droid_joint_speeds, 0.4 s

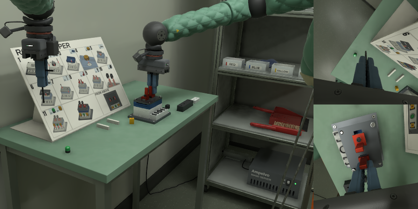R joints 79 9 -101 93 -102 77 -27, 679 200 893, 0 1 -100, 92 39 1, 7. L joints 68 86 -80 109 84 -79 70, 617 627 992, 0 0 -100, 73 -68 0, 3. Torso joints 776. Base. Camera -243 906 1224, 74 -59 -32, -61 -79 4

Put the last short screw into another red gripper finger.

[0.00, 0.00, 0.00, 0.00, 0.01, 0.00, 0.00, 0.73, 0.00, 0.00, 0.00, 0.00, 0.00, 0.00, 0.00, 1.00, 0.000, 0.000, 0.000, 0.000]
